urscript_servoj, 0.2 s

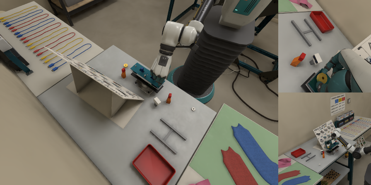R joints 55 5 83 8 -95 -5, 661 -257 115, -1 0 -100, 100 10 -1, 10, tips 16 29 124, 15 64 125, 7 44 66, -10 41 58, -21 40 53. Torso joints 249. Base. Camera 1039 -203 630, -45 -20 -87, -44 90 2
servoj([0.9643, 0.0904, 1.4454, 0.1411, -1.6507, -0.0871])
rq_move(229)
set_thumb([0.016, 0.029, 0.124])
set_index([0.015, 0.064, 0.125])
set_middle([0.007, 0.044, 0.066])
set_ring([-0.010, 0.041, 0.058])
set_little([-0.021, 0.040, 0.053])
set_torso([0.249])
set_base([0.000, 0.000, 0.0000])

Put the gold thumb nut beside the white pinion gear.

servoj([1.0534, 0.2138, 1.3044, 0.5807, -1.7179, -0.5487])
rq_move(255)
set_thumb([0.016, 0.041, 0.121])
set_index([0.017, 0.053, 0.122])
set_middle([0.007, 0.044, 0.064])
set_ring([-0.011, 0.042, 0.056])
set_little([-0.021, 0.041, 0.052])
set_base([0.000, 0.000, -0.0002])
